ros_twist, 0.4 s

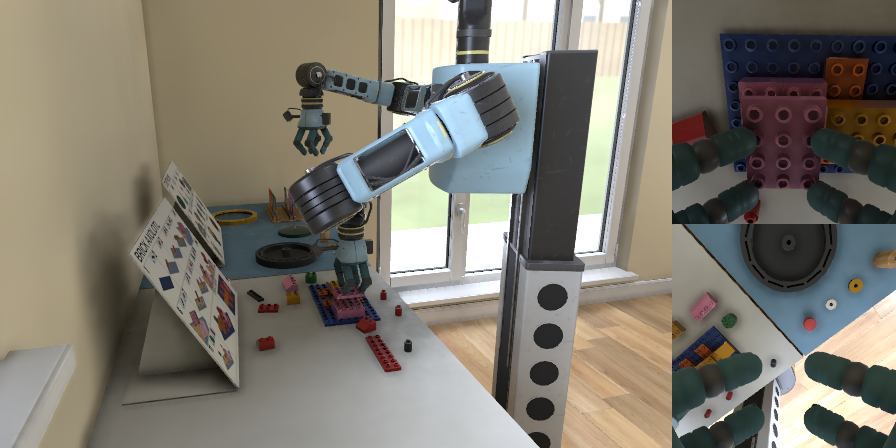R 421 -340 317, 0 0 -100, -34 -94 0, 22, tips 19 -19 109, 19 19 109, -19 20 109, -19 -20 109. L 291 -16 53, -1 0 -100, 32 -95 0, 28, tips 19 22 109, 19 -23 109, -19 -23 109, -19 22 109. Base. Camera 211 1041 511, 10 -96 -27, -99 -10 -1

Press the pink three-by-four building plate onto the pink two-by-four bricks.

right_twist: {linear: {x: 0.000, y: 0.000, z: 0.000}, angular: {x: 0.00, y: 0.00, z: 0.00}}
right_gripper: {position: 0.022}
right_thumb: {thumb_x: 0.000, thumb_y: 0.000, thumb_z: 0.000}
right_index: {index_x: 0.000, index_y: 0.000, index_z: 0.000}
right_middle: {middle_x: 0.000, middle_y: 0.000, middle_z: 0.000}
right_ring: {ring_x: 0.000, ring_y: 0.000, ring_z: 0.000}
left_twist: {linear: {x: 0.000, y: -0.001, z: -0.025}, angular: {x: 0.00, y: 0.00, z: 0.00}}
left_gripper: {position: 0.014}
left_thumb: {thumb_x: 0.000, thumb_y: 0.000, thumb_z: 0.000}
left_index: {index_x: 0.000, index_y: 0.000, index_z: 0.000}
left_middle: {middle_x: 0.000, middle_y: 0.000, middle_z: 0.000}
left_ring: {ring_x: 0.000, ring_y: 0.000, ring_z: 0.000}
cmd_vel: {linear: {x: 0.000, y: 0.000}, angular: {z: 0.000}}
